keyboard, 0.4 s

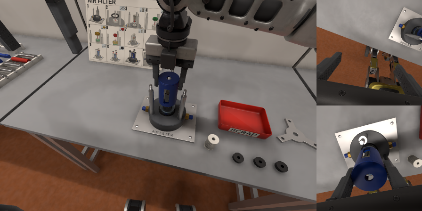R 30 255 297, 0 100 0, 97 0 -23, 59. L -204 110 233, 0 100 0, 100 0 -9, 110. Base. Head 5 50. Camera 424, 0 77 64, 100 0 0

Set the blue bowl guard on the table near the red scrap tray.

R> r17 x4
